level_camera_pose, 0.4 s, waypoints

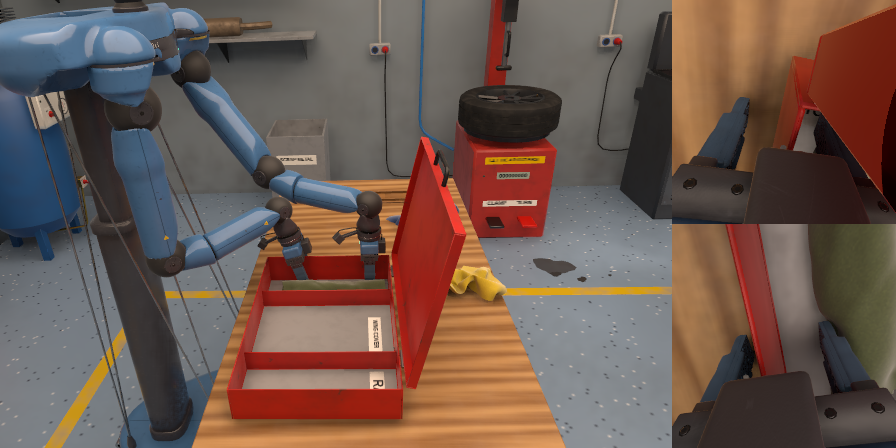R -120 813 1264, 27 96 -1, -3 0 -100, 66. L 64 813 1263, 0 100 -1, -3 -1 -100, 66. Base. Camera 834, -2 45 89, 100 4 0
R470703566527596499497500400066 L516703566500600499497499400066 B500500500

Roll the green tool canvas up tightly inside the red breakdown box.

R470703564527596499497500400066 L516703564500600500497500400066
